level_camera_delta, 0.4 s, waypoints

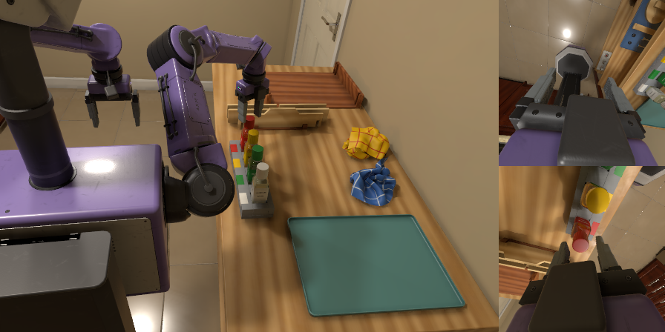R 53 620 974, 0 100 0, -79 0 -61, 52. L -307 552 795, 0 100 0, 98 0 18, 94. Base. Camera 801, 5 65 76, 100 -8 0

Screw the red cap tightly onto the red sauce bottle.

R487435437501487501500 L500500499500500500500 B500500500
